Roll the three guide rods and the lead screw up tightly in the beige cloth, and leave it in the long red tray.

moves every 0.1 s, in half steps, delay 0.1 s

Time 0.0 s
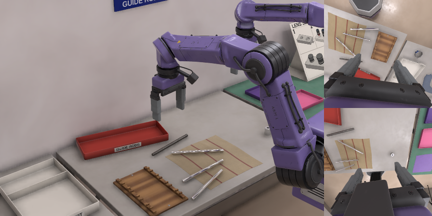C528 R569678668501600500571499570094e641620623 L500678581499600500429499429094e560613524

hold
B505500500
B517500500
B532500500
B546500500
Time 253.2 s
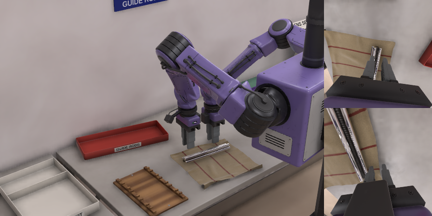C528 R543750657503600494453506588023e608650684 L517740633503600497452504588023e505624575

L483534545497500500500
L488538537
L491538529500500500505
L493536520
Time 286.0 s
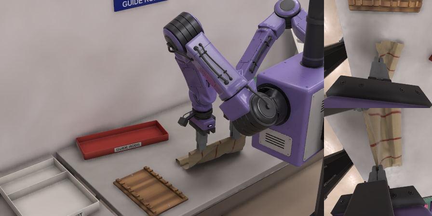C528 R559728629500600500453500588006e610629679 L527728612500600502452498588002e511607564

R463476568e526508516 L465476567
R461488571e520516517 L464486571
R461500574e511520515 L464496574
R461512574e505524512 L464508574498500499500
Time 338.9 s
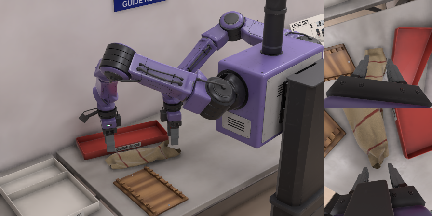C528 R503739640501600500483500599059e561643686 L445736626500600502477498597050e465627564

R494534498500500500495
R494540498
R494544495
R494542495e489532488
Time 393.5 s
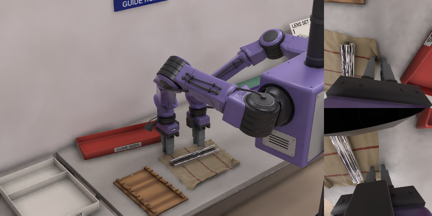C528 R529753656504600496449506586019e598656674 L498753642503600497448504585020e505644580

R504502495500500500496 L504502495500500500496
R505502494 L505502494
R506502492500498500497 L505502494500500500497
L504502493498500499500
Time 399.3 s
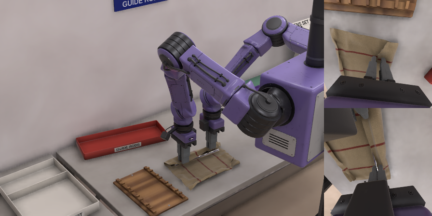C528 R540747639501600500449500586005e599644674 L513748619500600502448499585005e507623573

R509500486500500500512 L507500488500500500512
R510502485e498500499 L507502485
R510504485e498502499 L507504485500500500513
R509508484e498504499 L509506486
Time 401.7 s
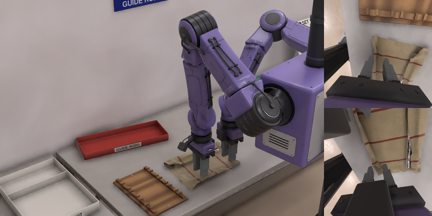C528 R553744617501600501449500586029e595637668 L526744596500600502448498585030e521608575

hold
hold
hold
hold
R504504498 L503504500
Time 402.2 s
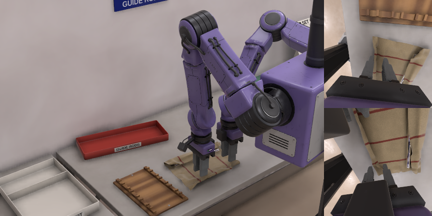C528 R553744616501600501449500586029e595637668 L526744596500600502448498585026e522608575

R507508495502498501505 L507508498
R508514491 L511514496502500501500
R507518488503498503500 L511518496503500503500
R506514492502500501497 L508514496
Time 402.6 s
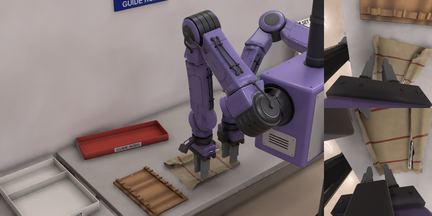C528 R554746615500600501448499586034e594637667 L528746596499600503448497585026e527609580

R504508495
R501504498 L503504497e500502503
R501512496503500500500 L506512490498500499500e458514485
R505522494504498501500 L505522494502498501500e418528470
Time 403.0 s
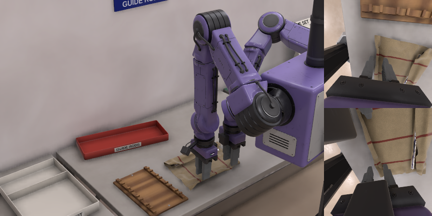C528 R555747615500600502448498586031e593638666 L528747595499600503448496585026e531609583

R505528494 L503526500506498502500e407538464
R505530494503498503500 L499526507509498505500e418542467
R501524498503500503500 L500522506507498504500e441536477
R503520500503500503497 L500518503503498503497e460528485
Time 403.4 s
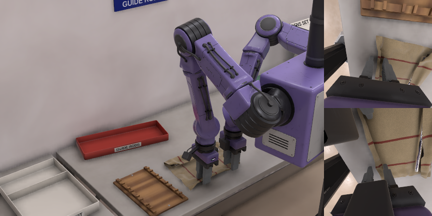C528 R556752614499600504447495585031e591640664 L529752595497600506447493584026e516616577

L499510502e478516492
R500506503500500500496 L497504503502500501495e493506496
R497502503 L496504505e497504500
R495502506500500500496 L494502508500500500496e502502501
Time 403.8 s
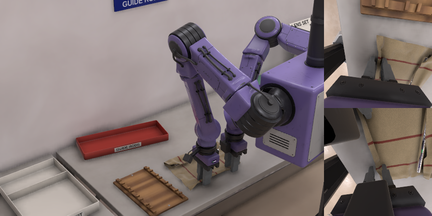C528 R556753614498600505448495585024e590641663 L529753595497600507446492584021e514618577

R494502508 L492502509500500500500e502502501
R495502509500500500496 L495502509500500500496e500502503
R496502507 L495502509e499502502
R496502507500500500495 L498502506502500501496e499502502
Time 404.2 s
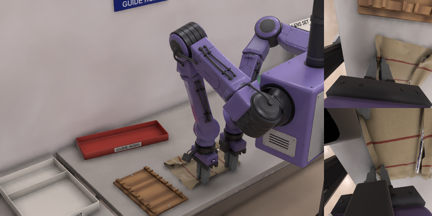C528 R555753615498600505447494585016e590641664 L528753596497600506446493584013e515618577

R495502506 L496502507
R495502506500500500497 L496502507501500498497
R496502507 L495502509
R496502507500500500497 L496502507
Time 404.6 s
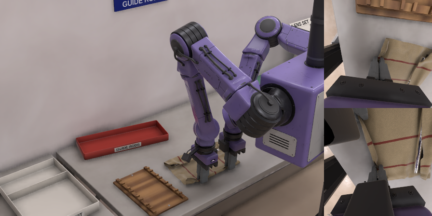C528 R555753615498600506448494585008e591641664 L528753596497600507446493584007e515617578

R496502507 L495502509
R496502507
R496502507 L495502509
R496502507 L495502506
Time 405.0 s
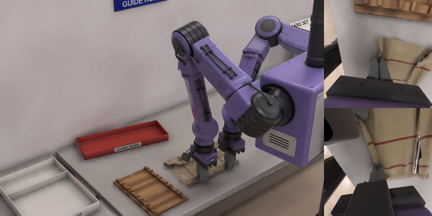C528 R554753616498600506447494585002e591641664 L528753597497600507446493584007e516617578

hold
hold
hold
L497502503
hold
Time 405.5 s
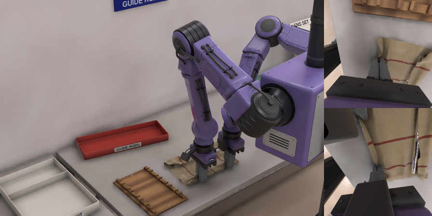C528 R554753617498600506447494585002e591641665 L527753598497600507446493584007e517617579

hold
R497488503498500499500 L496486505497502500500
R496474505498502499500e514488512 L492472509e558464518
R495462506 L491458511e526460488
R496458507496500499500 L495452512498500499500e474470450
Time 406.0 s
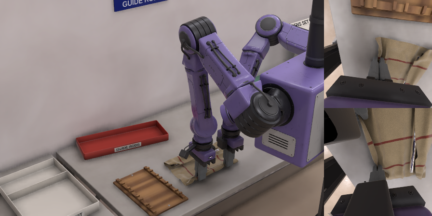C528 R553751617498600505448495585002e592640665 L526750599497600506447494584006e522614581

R491456511497500497500 L494450510497500497500e444478427
R484454516497500497500 L488448514495500496500e441484421
R482452524497500497500 L483446523495500496500
R481448531494500498500 L479444534495500496500
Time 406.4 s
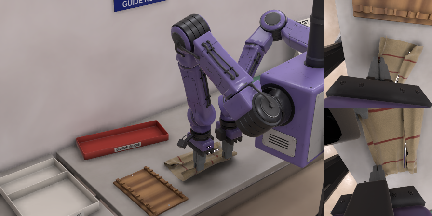C528 R552743619499600503448497585002e595636668 L525742601498600504447495585006e516610571

R479450537 L477446543
R475454542497500497500 L472448549497500497500
R469462547 L466454555
R466468553e520500517 L461462562
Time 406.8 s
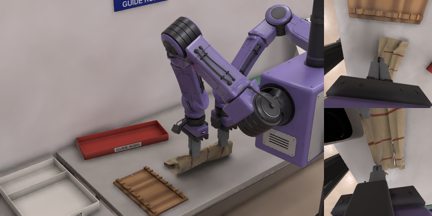C528 R547734627501600501448500585002e601632672 L520731609500600502447498585006e508609560

R464478558e517508517 L457474566
R463486563e513514516 L455486569
R463498563e507520514 L455500569
R463508563 L455512566
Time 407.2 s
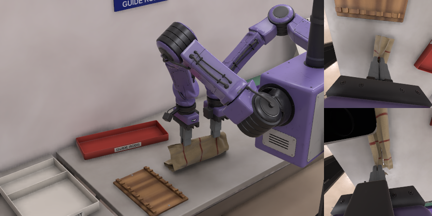C528 R541731637501600500448500585002e604634675 L512728621500600502447498585006e506614561

R465518557 L457522563
R468526554 L460530560
R472532549 L464536556
R474536546 L469540550
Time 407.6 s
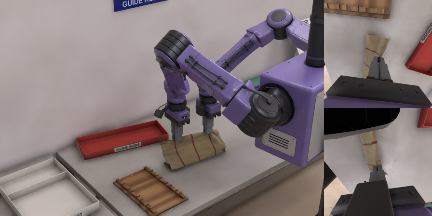C528 R535735646501600500448500585002e603639675 L505733631500600502447499585006e504622568

R478538536 L472542542
R482540527e492538501 L479544534
R487538518 L485544524
R493534512 L489540517
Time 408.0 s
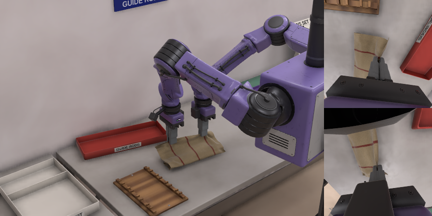C528 R532740651501600500448500585002e601643675 L502739637501600502447499585006e504628572

R495528509 L491534511
R496524505 L494528508
R496520505 L497524503
R497516503 L499520502
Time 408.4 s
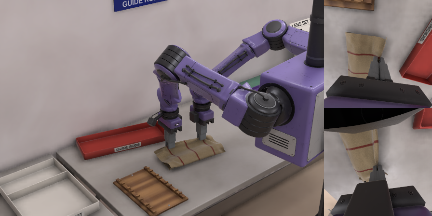C528 R531746653501600501448500585002e600648675 L500745639500600502447498585006e504635576

hold
hold
hold
hold
R499502502 L500502503
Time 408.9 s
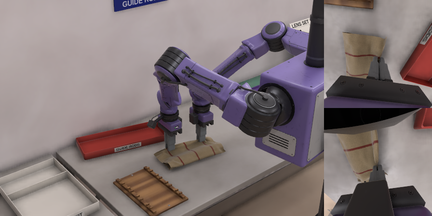C528 R531747653501600501448500585002e600649675 L500747639500600502447498585006e504636576

R497504503 L500504506
R495508506 L498506509
R496510507 L497510510e497518503
R496512507 L497512510
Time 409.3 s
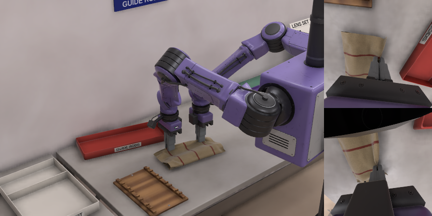C528 R530748654501600501448500585002e599650674 L500748641500600502447498585006e504637577

R496512507 L497514510
R496514505 L496514507
R496514505 L499516504
R497512503 L499514504
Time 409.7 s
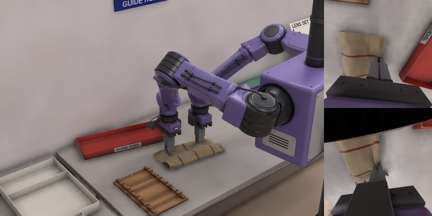C528 R530750655501600501448500585002e599652674 L499750642500600502447498585006e504640578

R499510504
L499506502
hold
hold
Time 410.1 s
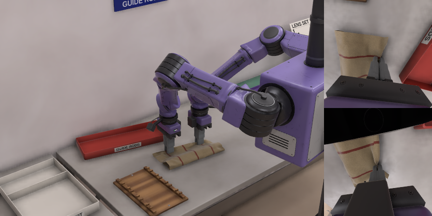C528 R529752656501600501448500585002e598653674 L499752642500600502447498585006e504642579

hold
R499500502
R497500503 L499498502
R497500503
R497500503500500500505 L499498504
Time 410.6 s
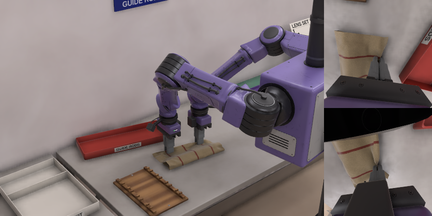C528 R529752656501600501448500585002e598653674 L499752643500600502447498585006e504642579

R496500505 L499500504
R498500506500500500508 L498500506500500500507
R496500507 L496498505
R496500507500500500504 L496498505500500500504
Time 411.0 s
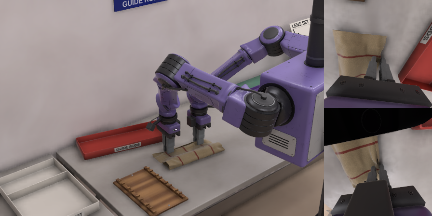C528 R529752657501600501448500585012e598653674 L498752643500600502447498585013e505642579

R496500507 L496498505
R496500505 L496500505
R497498503
hold
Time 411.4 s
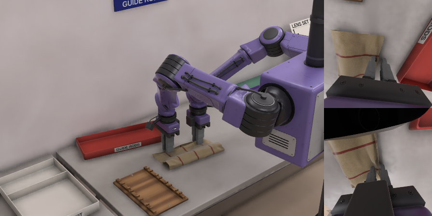C528 R528752658501600501448500585016e598653674 L498751644500600502447498585018e505643579

hold
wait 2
R500496500 L501492498
R500490500 L503486500
R503480500 L504474498
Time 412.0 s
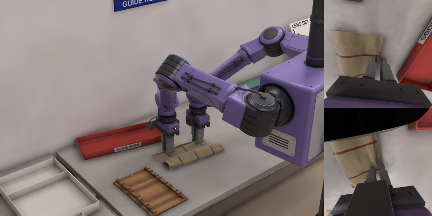C528 R528752658501600501448500585016e598653673 L498751644500600502447498585018e505643579

R505474497e511488509 L508468496503500497500
R508470494 L514462493502500494500
R509466489500502500506 L525462489505502491506
R515466482 L533464486506502490500
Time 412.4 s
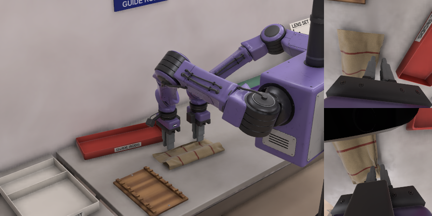C528 R529747657501600501448500585016e600650675 L499746644502600503447498585018e504637576

R522468477500500500508 L541468482507502488507
R528474474500500500500 L548474477507500485500
R530480470500500500507 L553480477507500485508
R531486469 L555486475507500485500
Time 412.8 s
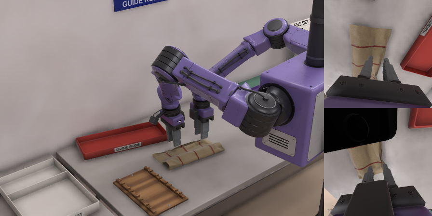C528 R532742654500600501448499586030e602646676 L505741641508599507447498585031e502633572

R530490468498500499507 L555490475507502488506e488488471
R530496468 L552494476506502490500
R529498469500502500505 L548498477505502491505
R527500471e506490502 L542502478502500494500
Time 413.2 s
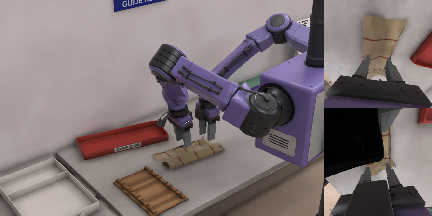C528 R537740648501600501449500586049e603641677 L516739636516598512448498585050e500630567

R523502475500500500503e502498501 L535504480
R520502480 L529504485
R514504486 L523504488
R508502491
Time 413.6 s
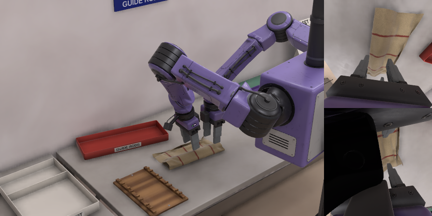C528 R541741644500600501449500586052e604640677 L521739633518598513447498585050e500628567

L507500495500500500505
hold
L500500500500500500497
L500500500
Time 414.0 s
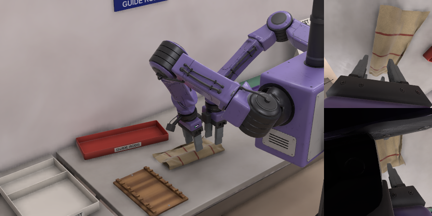C528 R542741643501600501449500586052e604640677 L523740632518598513448498585055e501627567

hold
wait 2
R501500498
R504500495 L503500497 B502500500
R508500494 L505500494 B504500500
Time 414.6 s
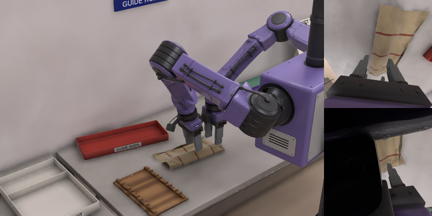C528 R542741643501600501449500586052e604640677 L523740632518598513447498585052e501627567

R509500492 L509500492 B506500500
R512500489 L512500489 B508500500
R516500484 L516500484 B510500500
R518500481 L520500480 B512500500
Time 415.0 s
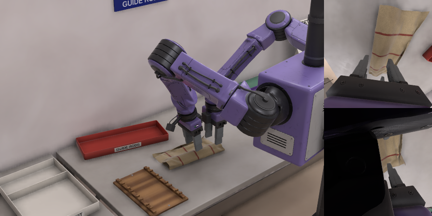C528 R542741643500600501449500586052e602639679 L523739633518598513447498585052e499626569

R521500478 L521500478 B513500500
R522500477e503492500 L525500477 B514500500
R525500474e503494500 L526500475 B515500500
R528500474e503494500 L528500474 B516500500
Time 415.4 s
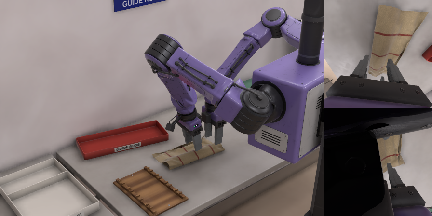C528 R542741643500600501449500586052e598638683 L522740633518598513447498585052e496623573

R529500472e501492498 L528500474 B517500500
R529500472e500490497 L527500471 B517500500
R529500472e498490496 L527500471 B517500500
R529500472e498490496 L527500471 B517500500
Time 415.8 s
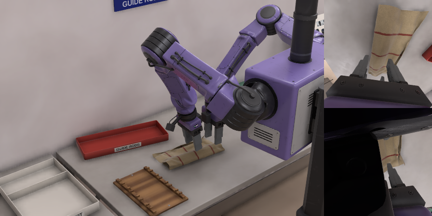C528 R541741644500600501449500586052e595636686 L522740633518598513447498585052e494621577

R529500472e498492496 L529500472 B517500500
R528500474e497492495 L528500474 B516500500
R525500474e495492493 L526500475 B514500500
R522498477e497494495 L522500477 B513500500
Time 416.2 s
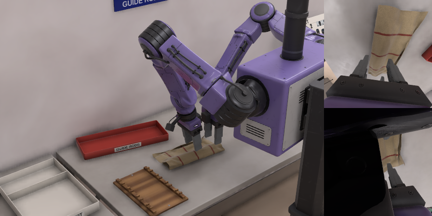C528 R541741644500600501449500586052e588634691 L522740633518598513448498585052e493616584

R520498480 L521498478 B511500500
R517498483 L518498481 B510500500
R514500486 L514500486 B508500500
R512500489 L512500489 B506500499
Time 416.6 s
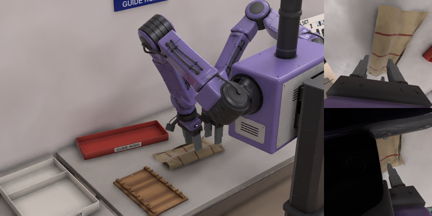C528 R542741644501600501449500586052e586634693 L522740633518598513448498585052e492614587

R509500492 L508500491 B504500499
hold
R503500497
hold
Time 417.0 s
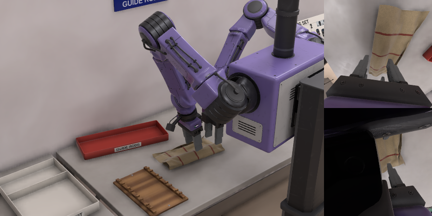C528 R542741643501600501449500586052e584633694 L523740633518598513448498585052e493613590

hold
hold
R500504500500500500505 L500504500500500500505
R500508500500500500507 L500510500500500500506
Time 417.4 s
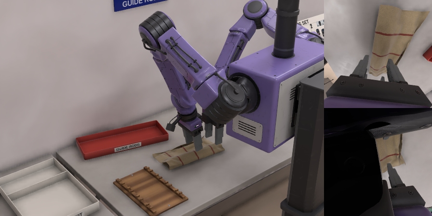C528 R542741643501600501449500586057e584633694 L523740633518598513448498585056e493613590

R500516500 L500516500
R500522500 L502522501
R500526500 L502526501
R502528501 L503530503
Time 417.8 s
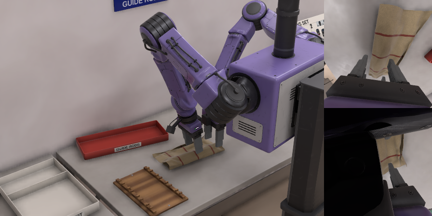C528 R542744643501600501449500586059e583635693 L523743633518598513448499585058e494615593

R502530501 L502532501
R500532500500500500505 L502532501500500500505
R498530499 L502528501
R498526499e493520499 L500524503500500500497
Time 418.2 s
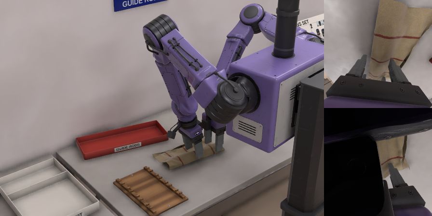C528 R542749643501600501449500586064e581638693 L523748633518598512448499585063e495618596

R500520500500500500497e496520502 L500520500
R502516501 L500518500
hold
hold
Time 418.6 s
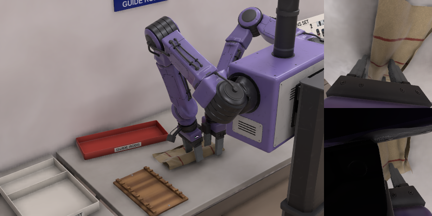C528 R542753643501600501449500586061e580641693 L523751633518598512448499585060e496620600

hold
R500500500500500500495 L498500499500500500495
hold
R500502500500500500495 L500500500500500500495
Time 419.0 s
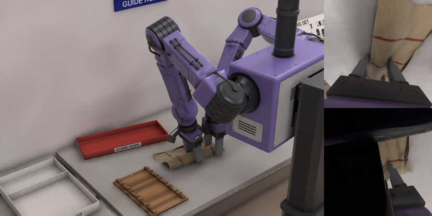C528 R542753643501600501449500586056e580641693 L523752633518598513448499585055e497620600

hold
R500500497500500500495 L501500498500500500495
hold
R501500498
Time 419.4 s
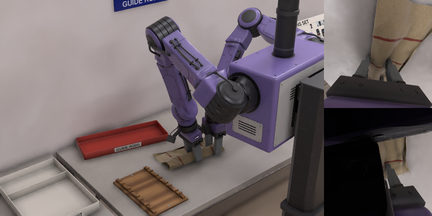C528 R542753643501600501449500586046e580641693 L523752633518598513448499585045e497620600

hold
hold
L500500500
hold
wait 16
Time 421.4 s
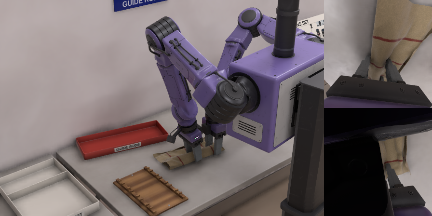C528 R542753643501600501449500586046e580641693 L523752633518598513448499585045e497620600

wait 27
R500500500500500500494 L500500500500500500494
R500502500
L501500498
hold
